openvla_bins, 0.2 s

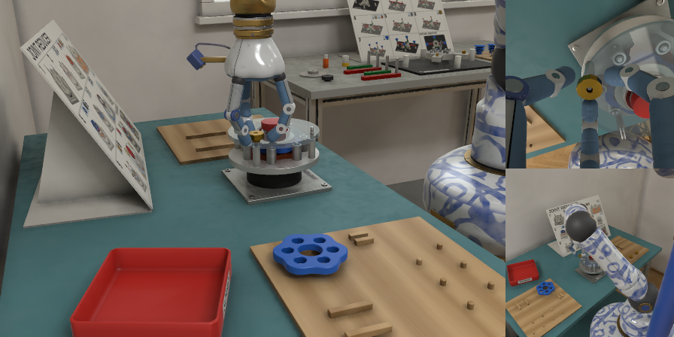R 5 -56 847, 2 93 36, 63 -29 72, 33, tips 0 -25 147, 21 12 146, -21 13 146. Base. Camera 361, -3 -93 -36

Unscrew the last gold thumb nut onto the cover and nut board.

128 128 128 128 129 129 61 128 128 128 128 128 128 128 128 128 128 128 128
